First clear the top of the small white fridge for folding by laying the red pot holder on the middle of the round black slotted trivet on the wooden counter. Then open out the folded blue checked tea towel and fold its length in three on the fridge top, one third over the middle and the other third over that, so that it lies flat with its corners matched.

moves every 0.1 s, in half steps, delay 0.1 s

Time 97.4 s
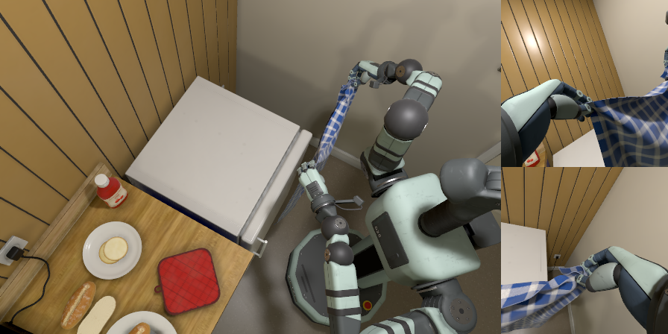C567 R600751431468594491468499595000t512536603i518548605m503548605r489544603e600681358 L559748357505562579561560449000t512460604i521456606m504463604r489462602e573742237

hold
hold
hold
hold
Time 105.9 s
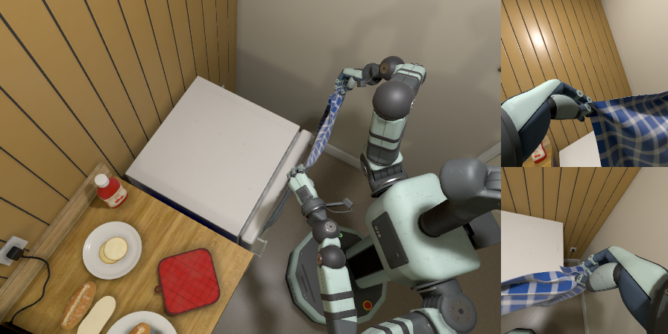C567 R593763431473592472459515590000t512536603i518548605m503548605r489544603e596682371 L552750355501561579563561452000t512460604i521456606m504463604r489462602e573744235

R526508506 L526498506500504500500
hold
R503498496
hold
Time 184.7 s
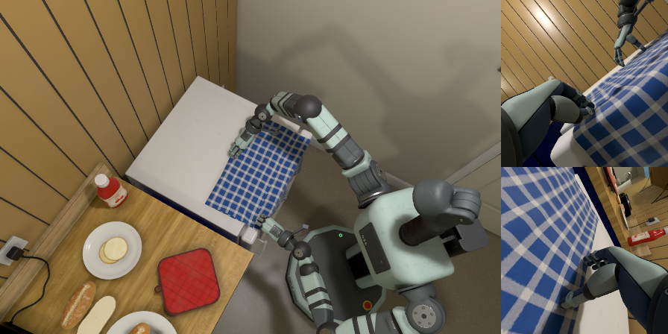C567 R512852421485598509437498422079t513493604i518585605m503585605r489585602e563755408 L531854347455573551567566465000t513465604i518457605m504459605r490458602e583825245

R476498511 L475496513t502482492i499511495m500506497
R475498513 L474496514i499511495
R477498512 L474500514t502484493
R474496512t499501500 L474500514t502489495i498508496m500504498r500498500
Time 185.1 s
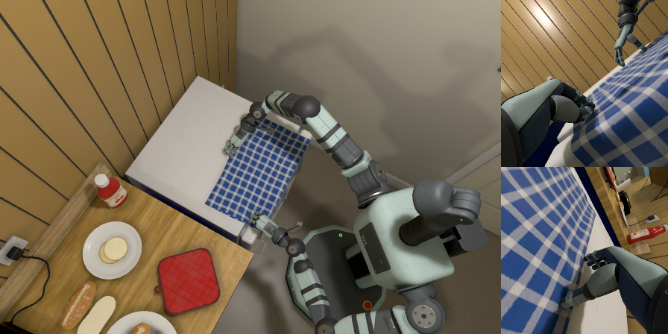C567 R507852424485598509437498422080t514493604i518585605m503585605r489585602e563758410 L525853350455573551566566465000t512461603i519458605m503460605r490462602e582825248

R474498512 L473500513t502486494i498510496r500500501
R475500513 L473502513500498500500
R475498513 L474502514
R475498513 L473502513i498511495m501505498
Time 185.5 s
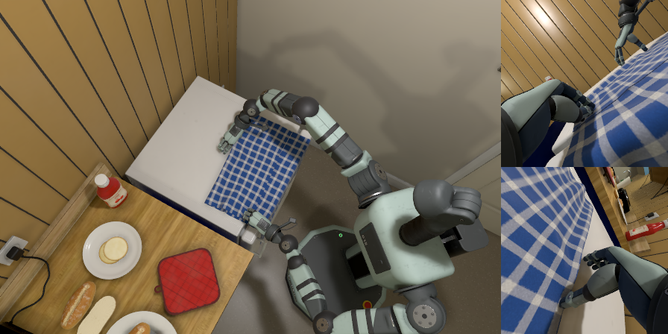C567 R501852427485598509437498422079t513494604i518585605m503585605r489585602e563763412 L519853353454573551566566465000t512461603i518457606m503460605r490462602e580823253

R474498512 L473502513i498511495
R474498512 L471504514r500499500
R473498510 L472504515i499512495
R476498511 L473504513
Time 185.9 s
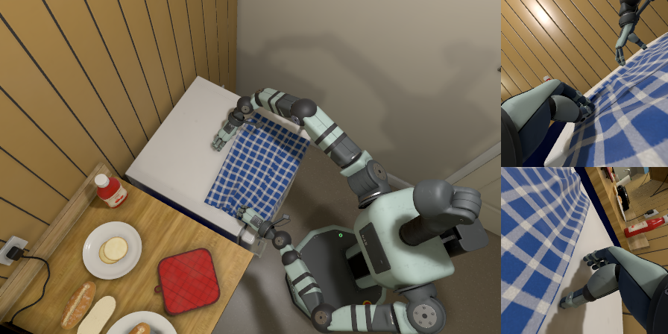C567 R495852430485598509437498423079t513494604i518585605m503585605r489585602e562769414 L513853356454573551566566465000t511461603i518457605m502461605r490463602e579822259

R476498511498498501500 L473502513r500502499e502500533
R476498511 L473502513t503486494i497509496r500502499
R475498513501500502500 L474502514t503486494i496509496m502506497
R474498512 L474504514
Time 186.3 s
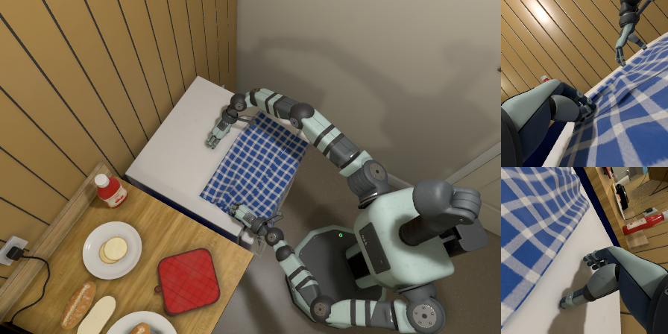C567 R489852433485599509438497422079t513494604i518585605m503585605r489585602e563779416 L506853359454573551566566465000t512459603i520461605m502461605r490464601e579821265

R476498511 L473504513m501506497
R478498510 L474504512
R483498507 L483504507
R492498502 L493504504i501509496
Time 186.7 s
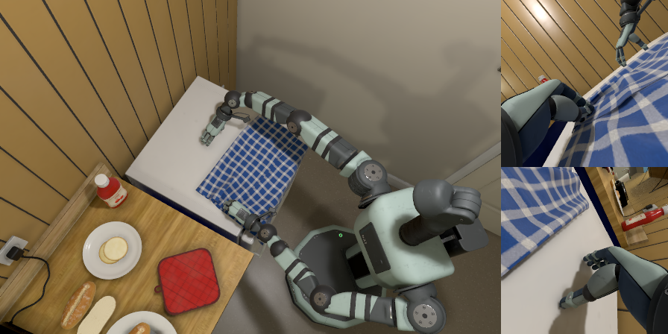C567 R484852436485598509437498422079t513494604i518585605m503585605r489585602e562789415 L500853362454573551566566465000t509460603i515461604m503460606r490465600e579818272

R498496496
hold
R503498496
hold
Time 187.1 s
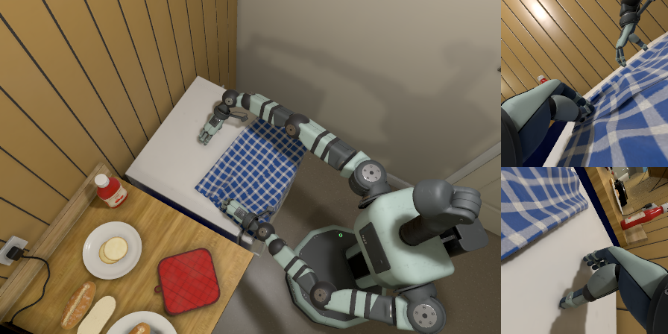C567 R482852437485598509437497422079t513494604i518585605m503585605r489585602e561792414 L499853363454573551566566465000t510459603i516461604m502460606r490465600e579818274

hold
R504496495
hold
hold
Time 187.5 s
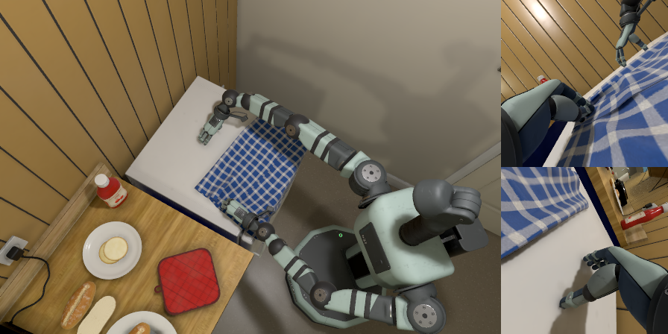C567 R482852437485598509437497422079t513494604i518585605m503585605r489585602e560792413 L499853363454573551566566465000t510459603i516461604m502460606r490465600e579818274

hold
hold
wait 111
R514476497499506498500t500503500i500497500m500498500r500498500e507486508
R524458498499512498500t500504501i500498501m500499500r500495500e512474514
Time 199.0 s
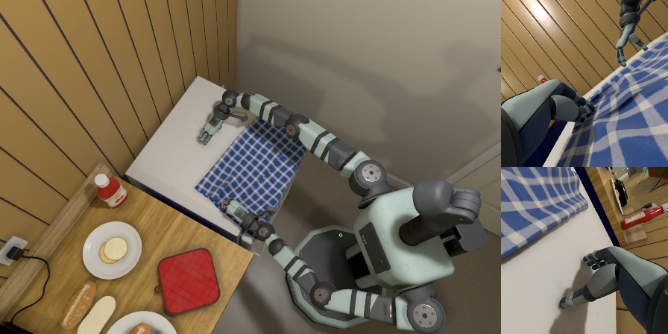C567 R482852437485598509437497422079t513494604i518585605m503585605r489585602e560792413 L499853363454573551566566465000t510459603i516461604m502460606r490465600e579818274

R539462504499516498500t500501500i500500499m501500500r500498500e512486514
R551476506497520499500t500503500i500498500m500498500r500499500e518514516
R560488506495520498500i500498500m500496500r500498500
R549496489493510495500i500500499e527526520
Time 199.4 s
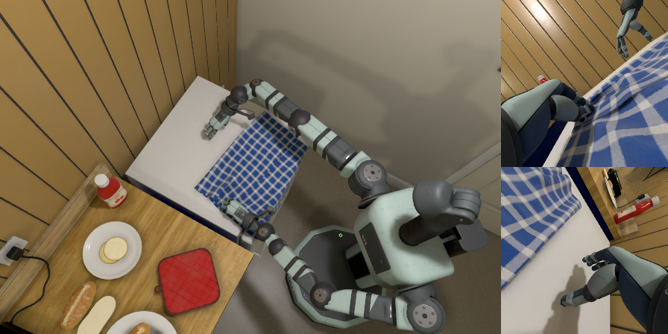C567 R489845439486598512427498431072t513497605i517581607m503583605r489582602e563790417 L499853363454573551566566465000t510459603i516461604m502460606r490464601e579818274

R526500486e509498509
R509498491i500504498e495482498
Ri500504498e488476495
Rt500504501i500506499m500499500e486478492
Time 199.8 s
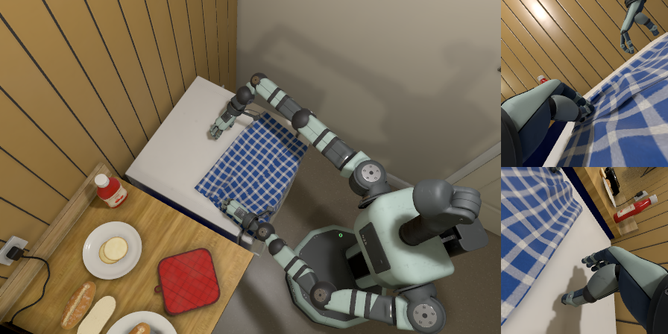C567 R494845438488599509426498433068t513499605i517579607m503580605r489580602e567792419 L499853363454573551566566465000t510459603i516461604m502460606r490464601e579818274

Rt499500500i500508498m500500499e487478489
R504498495500502500500i500504499m500499500e480476484
R504496495t500498499i500499499e477474483
Re478478485
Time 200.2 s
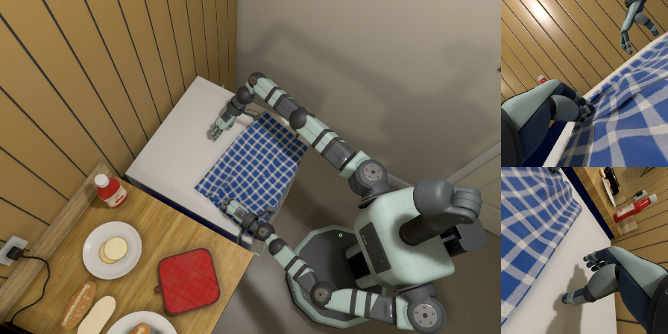C567 R494845438489599509425497434070t512500605i517585606m503579605r489580602e564787417 L499853363454573551566566465000t510459603i516461604m502460606r490464601e579818275

Ri500497500e484478484
Rm500501500e491476487
Ri500497500e494480494
Re498478496
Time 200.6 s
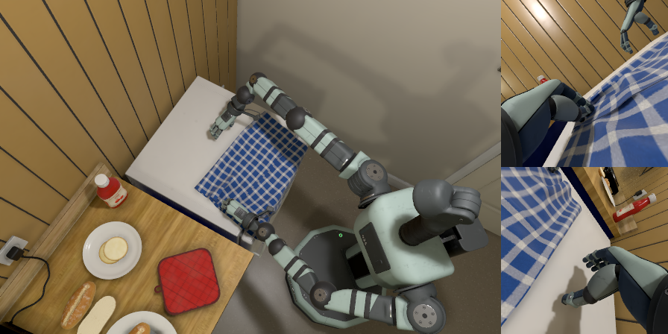C567 R494845438489599509425497434069t513499604i517581606m503579605r489580602e560781414 L499853363454573551566566465000t510459603i516461604m502460606r490464601e579818274

R503498496e503480501
Re507480505
R504496498501500502500
Rt500502500e507482505
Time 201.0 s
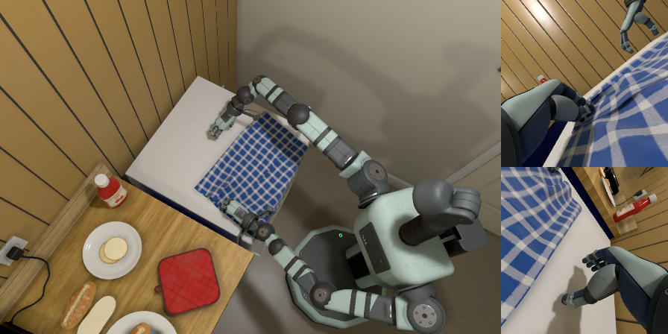C567 R494845438489599509425497434068t513499604i517579605m503580605r489580602e561776414 L499853363454573551566566465000t510459603i516461604m502460606r490464601e579818274

R526498497500508500500r500497500
R557498501496518497500t500508501i500497500m500498500
R581494506496526497500t500504500i500498500r500498500
R593494511496530497500t500504500i500495500m500495500r500496500
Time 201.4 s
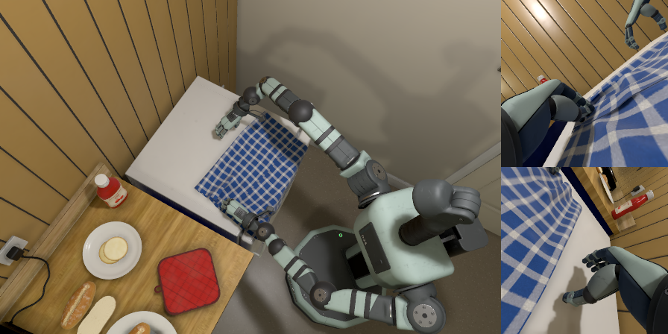C567 R502845438490599508420497440063t513503605i517577605m503579605r489578602e560766411 L499853363454573551566566465000t510459603i516461604m502460606r490464601e579818274

R593498511497530495500t500504500i500495500m500495500r500496500
R587504510495530496500t500503500m500495500r500496500
R574512506495526496500t500503500i500496500m500495500r500495500
R556526503496520497500i500499500m500499500
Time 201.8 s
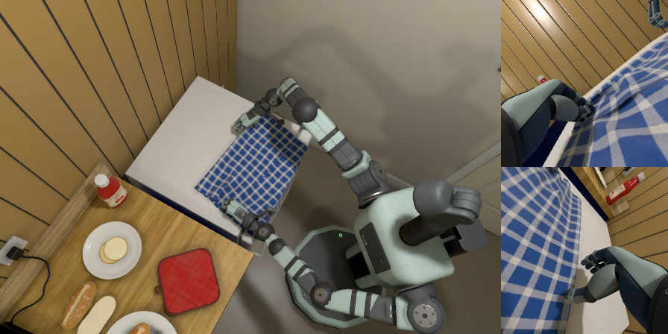C567 R520845441494600507409497460053t513507605i517572605m503574605r489574602e561755407 L499853363454573551566566465000t510459603i516461604m502460606r490464601e579818274

R538532502496514497500t500508500i500496500m500498500
R519526501t500501500i501499500m500498500
R504518500t500506500i500496500m500497500
R501514497t500497500i501500500m500498500
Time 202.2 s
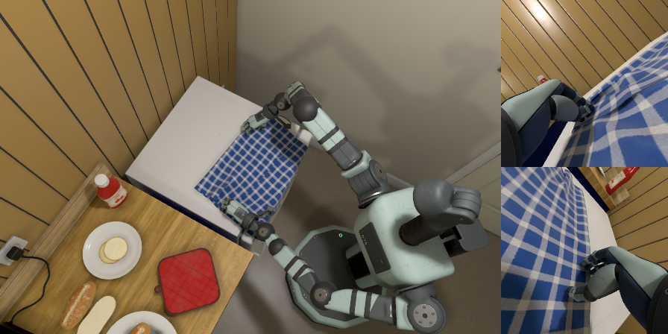C567 R527851441496600506406498467046t513511605i518570605m503571605r489570602e562756409 L499853363454573551566566465000t510459603i516461604m502460606r490464601e579818274

R501512497
Ri500501500
R501506502
R497506504t501497500
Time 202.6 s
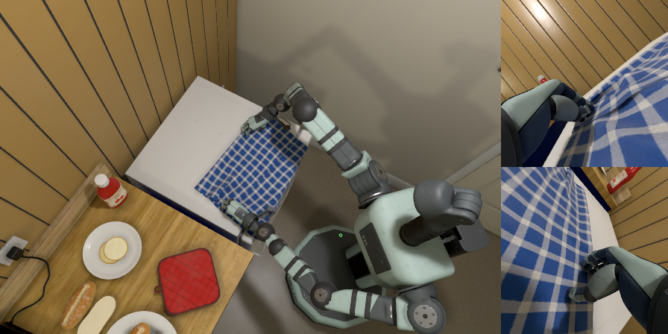C567 R526852441496600506406498467046t512511604i518569605m503570605r489570602e562758409 L499853363454573551566566465000t510459603i516461604m502460606r490464601e579818275

R494504506500498500500 L501504497
R486504508501494502500t500498500
R478504510501492502500 L500504496
R472504511498492501500 L499504494
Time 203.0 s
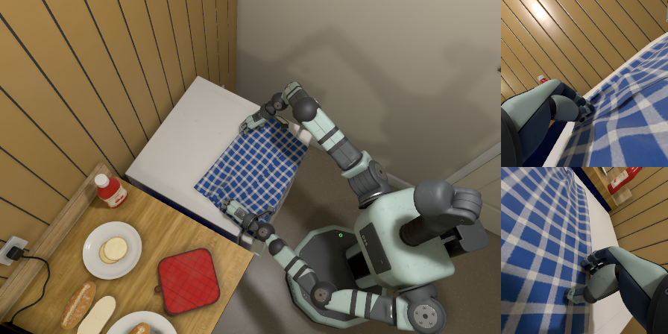C567 R524852442496600506406498465051t514506604i518569605m503570605r489570602e562759410 L499853363454573551566566465000t510459603i516461604m502460606r490464601e579818275

R468504513498490501500t498502501 L499504494
R465504512501490502500 L499504494
R463504511501490502500t498504501 L499504494
R462504509499488503500t499505500i500498500m500499500r500498500 L499504494
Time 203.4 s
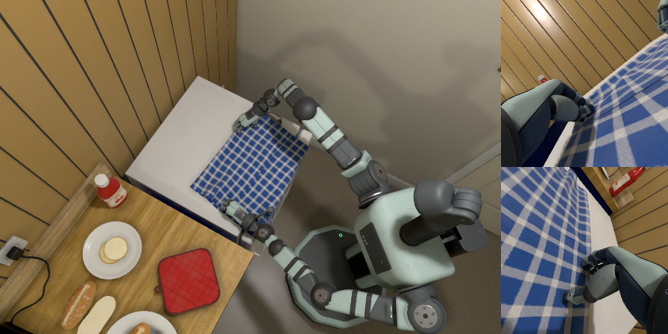C567 R517852445496600506409499459053t514504605i518569605m503570605r489570602e563762412 L499853362454573551566566465000t510459603i516461604m502460606r490463601e578818274

R461506508499488503500t500512499i500495499m500497499r500494500 L499504494
R461506508499488503500t500519498i500491499m500495499 L499504494
R460506506498488501500t500521498i500491499m500495499r500495500 L499504494
R461506503498490501500t500514499m500495500r500495500 L499504494
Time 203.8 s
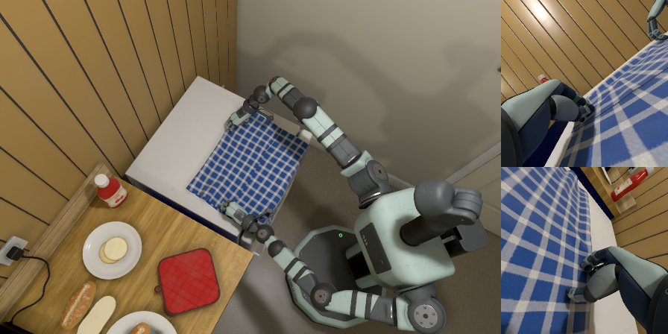C567 R508852446495600505413499451039t513513604i518563605m503566605r489565602e564769416 L498853361454573551566566465000t510459603i516461604m502460606r490463601e578818274

R460506501501490502500t500506500i500496500m500495500r500493500 L499504494
R462506500501490502500t499500500m500495500r500493500e514558517 L499504494
R462506502501490502500t499498501r500494500e515556515 L499504494e501502502
R465506503501492502500t499497501r500496500 L499504494e503502501
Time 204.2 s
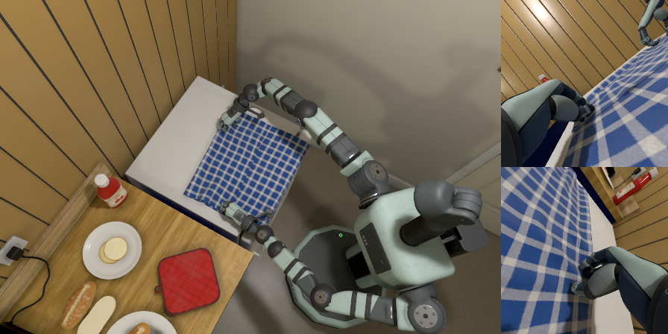C567 R499852446495600505417499444025t514522603i518558604m503560604r489558602e567780420 L498853361454573551566566465000t510459603i516461604m502460606r490463601e578818273

R469504501501492502500r500497500 L497504495
R472506499501492502500m500499501
R481506499498494501500i500500501 L500504496
R489506497t499499500r500499500
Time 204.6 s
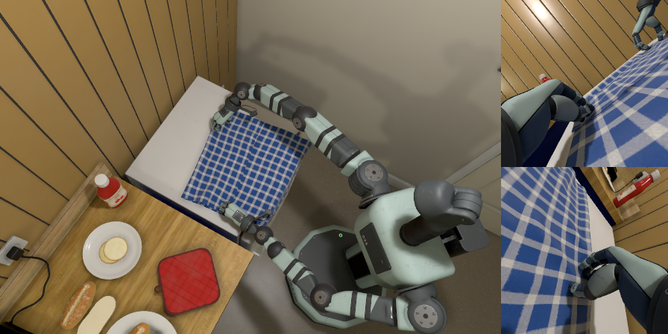C567 R492852447494600505420498439027t514519604i518558605m503559605r489554602e567788420 L497853360454573551566566465000t510459603i516461604m502460606r490463601e578818273

R495506496t499500500r500499500
Rm500499500r500498500
hold
hold
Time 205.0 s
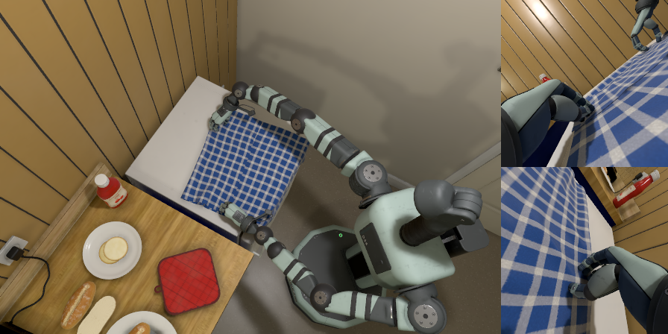C567 R491852447494600504421498439028t514518604i518557605m503558605r489553602e566790418 L497853360454573551566566465000t510459603i516461604m502460606r490463601e578818273

hold
hold
hold
hold
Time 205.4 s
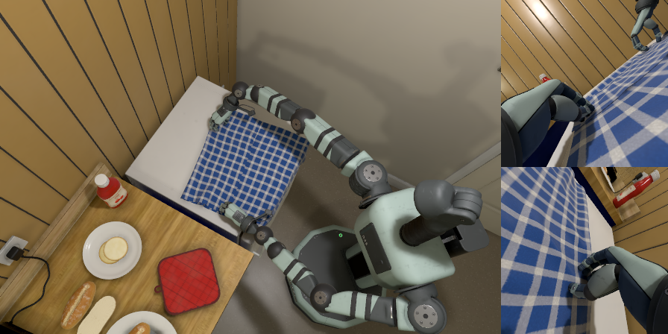C567 R491852447494600504421498439027t514518604i518557605m503558605r489552602e566790418 L497853360454573551566566465000t510459603i516461604m502460606r490463601e578818273

hold
hold
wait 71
R502482492500504500500e501490502
R502460487500508500500i500501500m500501500r500502500e501480502
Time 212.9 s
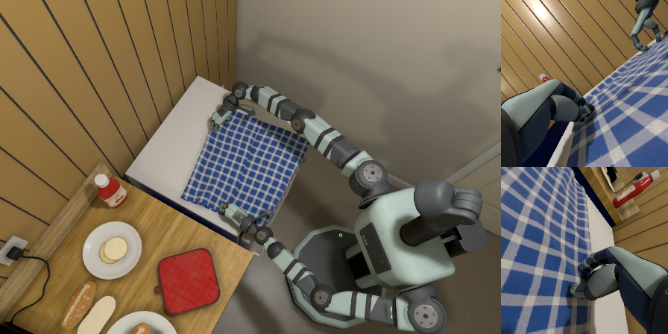C567 R491852447494600505421498439027t513518604i518557605m503558605r489552602e566790418 L497853360454573551566566465000t510459603i516461604m502460606r490463601e578818273

R498458471499514503500t500498500i500504500m500504500r500508500e493492495
R494472455499518503500t500494500i500509500m500509500r500514500e487516489
R494484442496514500500t500493500i500509500e493530490
R498492451494506497500i500506500m500506500r500509500e495516496
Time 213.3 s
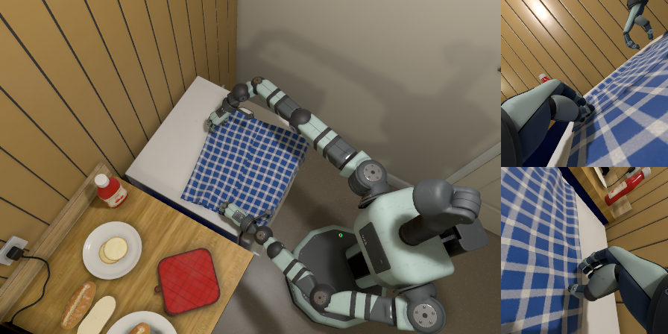C567 R489845441494600507415498448035t513515604i518563606m503563605r489562603e564790417 L497853360454573551566566465000t510459603i516461604m502460606r490463601e578818272

R504498473e491488496
Re486472492
R505496497e485468485
Re482468487
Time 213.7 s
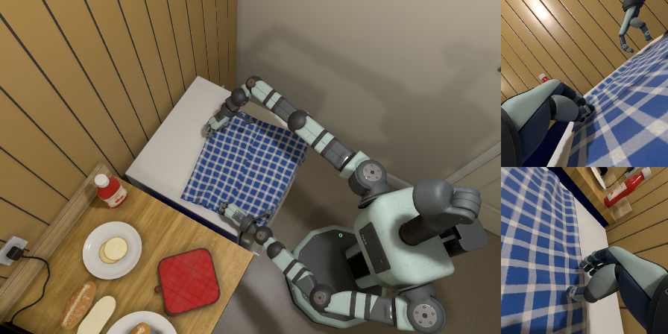C567 R488845437495600504414498449043t513511604i518567605m503567605r489568602e563789416 L497853360454573551566566465000t510459603i516461604m502460606r490463601e578818272

R504496495501502502500e482472483
Re484474484
Re489474488
R504498495e496472493
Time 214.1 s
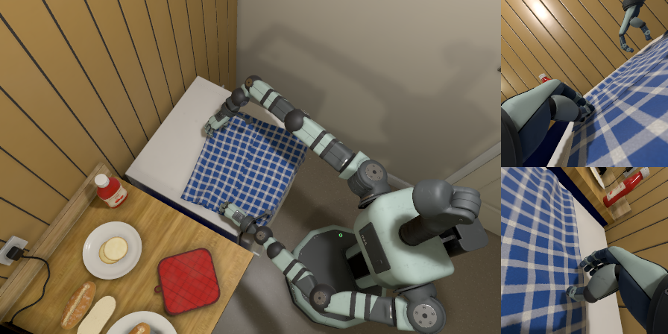C567 R488844437494600505413497450043t513511604i518567605m503567605r489568602e559783413 L497853360454573551566566465000t510459603i516461604m502460606r490463601e578818272

R505498497e502474499
Re503482501
R502498495t500502500i500499500m500499500r500499500e504478500
R491498462500508500500t500504500i500498500r500498500
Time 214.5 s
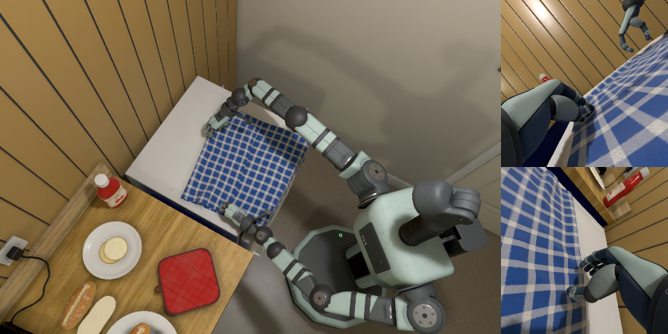C567 R488844437494600504413497450043t513511604i518567605m503567605r489568602e559776412 L497853360454573551566566465000t510459603i516461604m502460606r490463601e578818272

R479494423499520498500t500501500i500499500r500499500
R469490401502528499500t500501500r500497500
R470492394500530500500t500505500i500497500m500498500r500496500
R470494394499530498500t500501500i500498500r500498500
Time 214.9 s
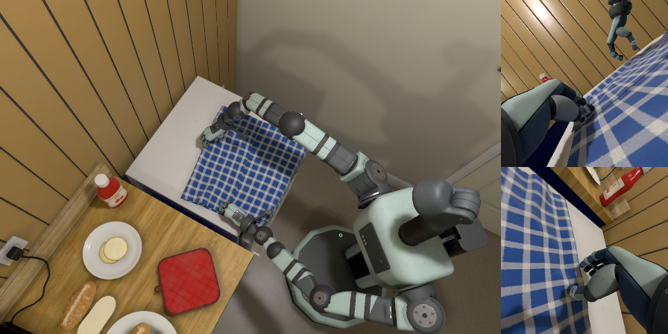C567 R483844421495600505407497464040t513513604i518566605m503566605r489566603e552762398 L497853360454573551566566465000t510459603i516461604m502460606r490463601e578818272

R471494395499530498500i500499500m500499500r500497500
R471500400499528498500t500505499i500496499m500498499r500497500
R472506406499526498500t500501500i500498500m500498500
R477518424499520498500m500498500
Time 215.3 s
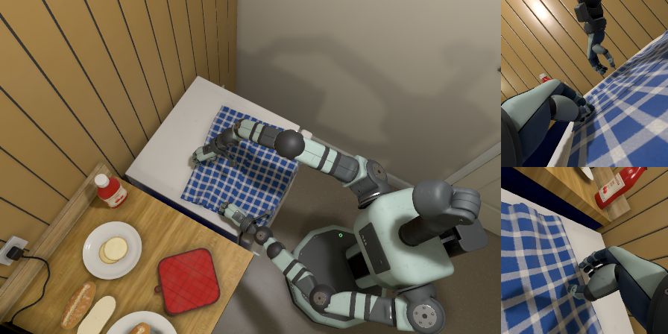C567 R476843399497600505401498485033t513517604i518562605m503564605r489562603e547753377 L497853360454573551566566465000t510459603i516461604m502460606r490463601e578818272

R484530441500516500500t500503500i500498500
R491532462500510500500t500500501i500499500m500499500
R497526481i500499500
R500518496t500507499i500495499m500497499
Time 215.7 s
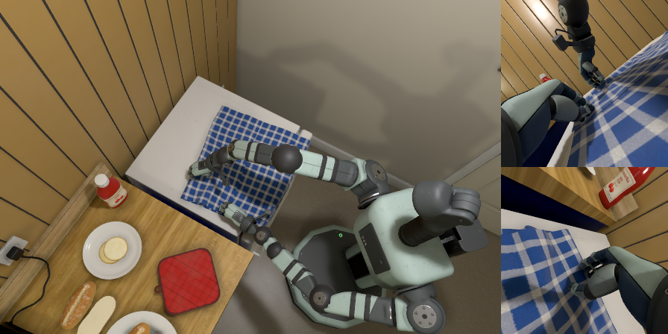C567 R472849389498600505400498495031t513518604i518561605m504562605r489561603e545755366 L497853360454573551566566465000t510459603i516461604m502460606r490463601e578818272

R502516499t500501500i500499500m500498500
R502512499t500504499i500498500m500499500r500497500
Rt500497501i500502501m500499501r500499500
R501504502i500501500
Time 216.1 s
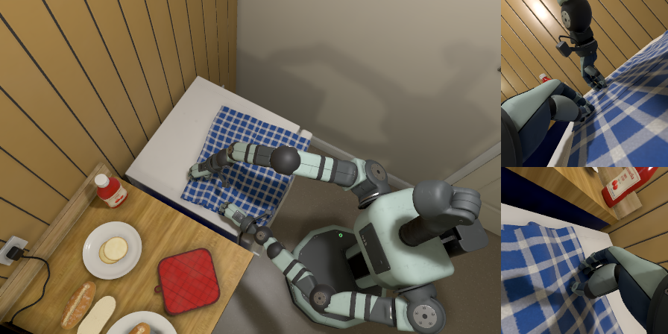C567 R472852388498600505400498495026t513521604i518558605m504560605r489559602e544757366 L497853360454573551566566465000t510459603i516461604m502460606r490463602e578818272

R497504504500502500500
R492504507t500497500
R487506509500502500500r500501500
R483506514500502500500
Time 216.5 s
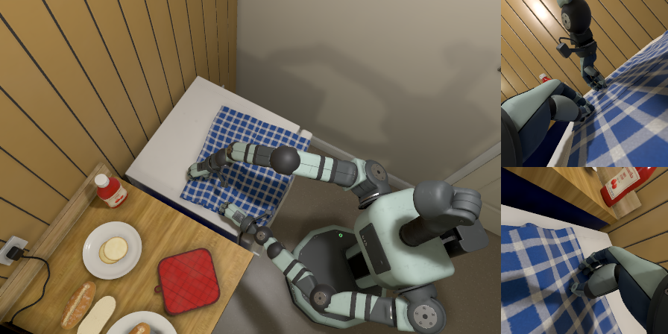C567 R470851389497600505400498496028t513519605i518559605m504559605r489559602e544758366 L497853360454573551566566465000t510459603i516461604m502460606r490463602e578818273

R479504516500504500500
R477504517500504500500 L507490496t504488495i500508497m502505497r500500499
R476504518500504500500t499502500m500501500 L514470492t504496498i501503499m501501498r500498500
R477504517 L529458486t503504501i502497500m501497499r500493501
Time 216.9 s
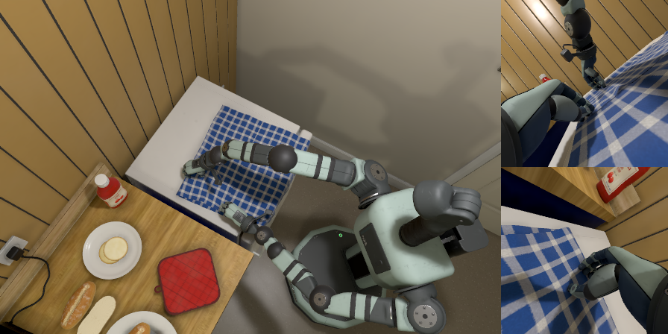C567 R465851392498600505400498498031t514516605i518559605m504559605r489560602e543762369 L498851359454573551566566465000t510459603i516460605m503460606r490463601e578818272

R479504516500504500500t498503500 L546462480499502503500t503509502i501494501m500494501r500494501
R479504516t498504500 L568468470501502506500t502507502i501494501m500496500r500494501e502510428
R481506515501502502500 L585478463500502509500t501509502i500495501m500496501r500495500e511518424
R484504513501502502500t499504500 L594486460500502509500t501508501m500497500r500495500e515516428
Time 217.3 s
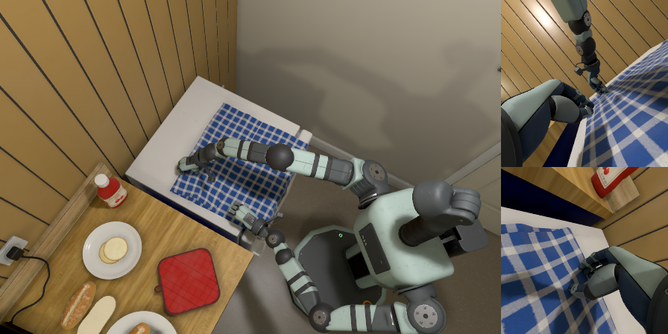C567 R460851395498600505400498501030t512517605i518559605m504560605r489560602e542767372 L509844355452572551564568465000t511464604i518454606m503455606r490456602e576817259

R486506512 L596486459500502509500t501505501i500497500m500497500r500496500e517514434
R491506509500502500500t500504500 L599488460499502510500t501503500i500498499r500497500e519514442
L597492461499500512500t501503500i500497499m500497499r500497500e522516452
L591500462502500512500m500497500e527524465
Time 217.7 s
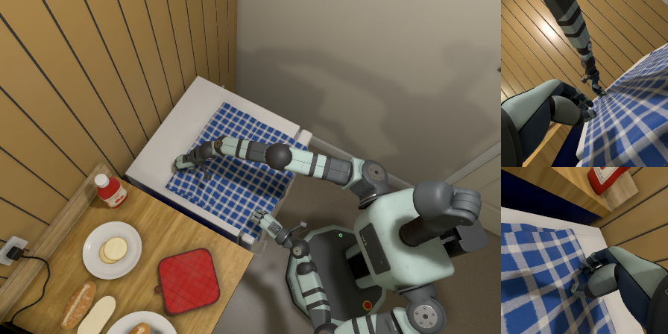C567 R457851397499600505400498502028t512519605i518559605m504560605r489560602e541771375 L530841346448568551559572463006t512470605i518452605m503452605r490451602e580820244

Rt500503499 L584512466502500512500t500503500i500497500m500497500r500497500e531534474
L574526469500500513500t500503500i500497500m500497500r500497500e537544484
L569536472501500515500t500503500i500497500m500497500r500497500
R503504501 L567540473502498517500t500503500i500497500m500497500r500497500
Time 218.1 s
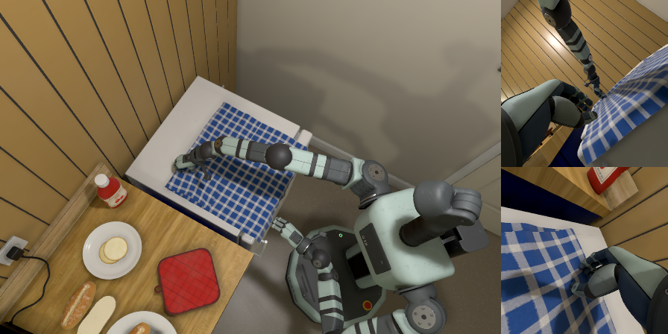C567 R457851397498600505400498502028t512519604i518559605m504560605r489560602e541771375 L547844339442563552552577464012t513473604i518448605m503448605r490448602e587827238

L567540473502498517500t500506500i500494500m500494500r500494500
R503504501 L551530481500500513500t500509500i500491500m500491500r500491500
L523514492t500511500i500489500m501489500r500490500
Rt501501500 L504502498501500502500t500512500i500489500m501489500r500489500
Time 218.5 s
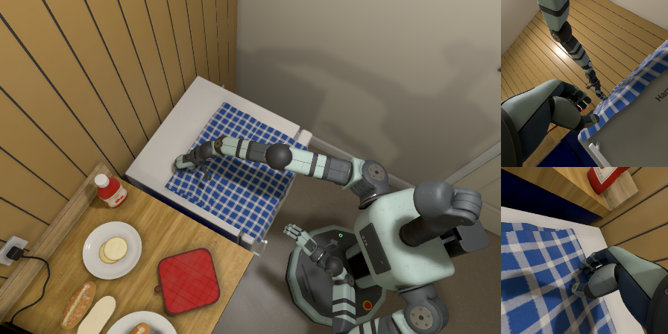C567 R457851397498600505400498502027t512520604i518559605m504560605r489560602e541771375 L559851335436556552544583465026t512480604i518441605m503441605r490440602e596836237

Lt500512500i500489500m500489500r500489500
Lt500511500i500490500m500490500r500489500
L502500499r500493500
Rm500499499
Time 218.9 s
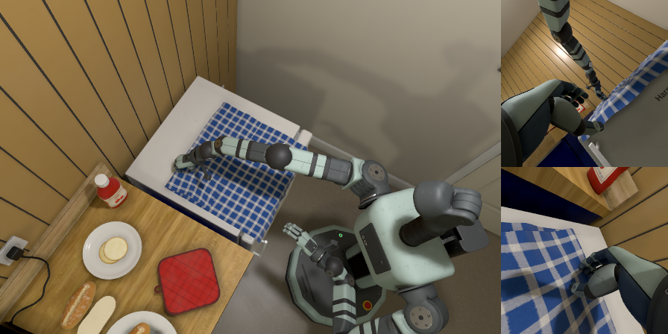C567 R457851397498600505400498502028t512520604i518559605m504560605r489560602e541771375 L559851335436556553544583465053t512493604i518428605m503428605r489427602e596837237

Ri500501501
R499504503
R496504505t501501501
R494504506m500501501
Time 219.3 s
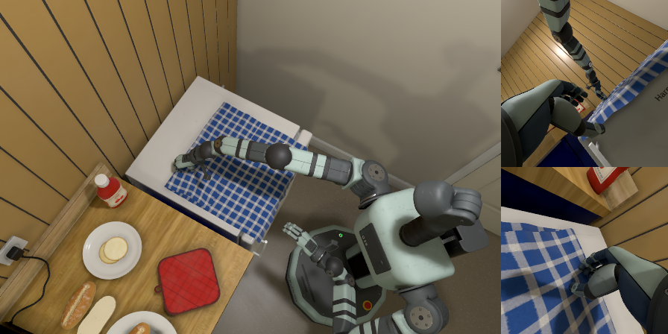C567 R456851398498600505400498502027t513519604i518560606m504559604r489560602e541772375 L559851335436556553544583465057t512496604i518426605m503426605r489426602e596837236

R494504506
hold
R502504504501500502500t499504499i500497499m500499500r500498500
R506486503499500510500t499505499i500496499r500496500
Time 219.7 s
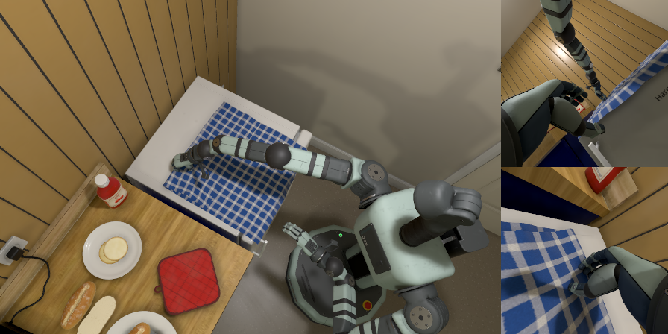C567 R455851398498600505400498502029t514518605i518560606m504560605r489560602e541774377 L559851335436556553544583465057t512496604i518426605m503426605r489426602e596837236

R509466509496502518500t500510498i500494499m500498499r500493500
R519456522495502523500t501514496i500492498m500496498
R533458539495504525500t501514496i500492498m500496499
R549472565494504526500t499497501i500500501m500499501
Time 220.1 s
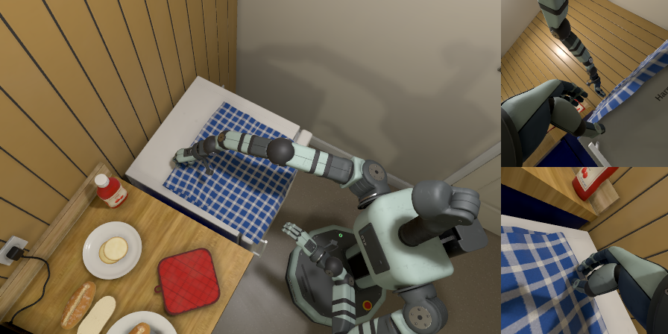C567 R457845402485599502401485503012t514530603i518552604m504557604r489554603e543766377 L558851335436556553544583465057t512496604i518426605m503426605r489426602e596837237

R561486587493504529500t499496503i500500502m500498502r500498500
R567494598491504530500m500497501
R567494598492504532500t500501501i500497500m500495500r500497500
R566494596492504532500i500496500m500494500r500497500
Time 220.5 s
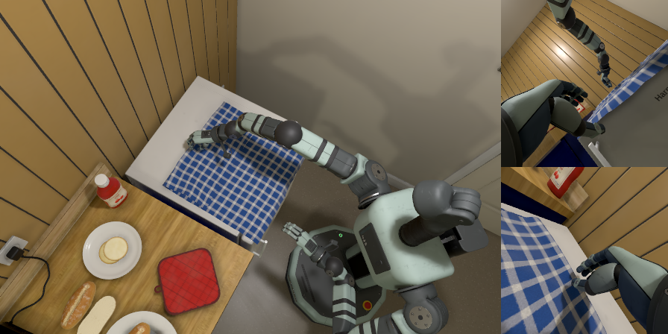C567 R469843420465594497407465508013t513528605i517552606m504554606r489552602e548760389 L559851335436556553544583465057t512496604i518426605m503426605r489426602e596837236

R567494598492504532500t500504499i500496499m500499499r500496500
R566494596493504529500t501509497i500494498m500498499
R565498594493504529500t500502500i500497500m500497500r500497500
R556506583494504526500t500502501i500497501r500495500
